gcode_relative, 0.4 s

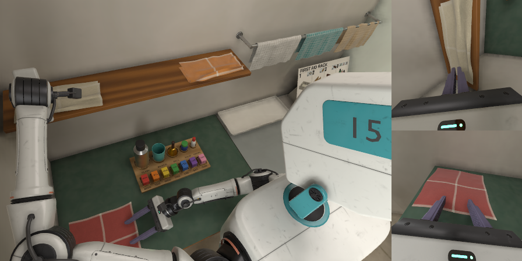R 336 355 778, 5 86 -52, 100 -6 0, 69. L 661 480 1250, 71 15 -69, -70 3 -71, 6. Base. Camera 39 354 1792, 50 -37 -79, -47 -88 12

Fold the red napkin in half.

T1 G91 G1 X0.0 Y-5.4 Z-4.3 A0.1 B-0.1 C0.1 S69.3
T2 G91 G1 X-34.4 Y-49.4 Z1.1 A-1.6 B3.2 C-1.9 S8.3
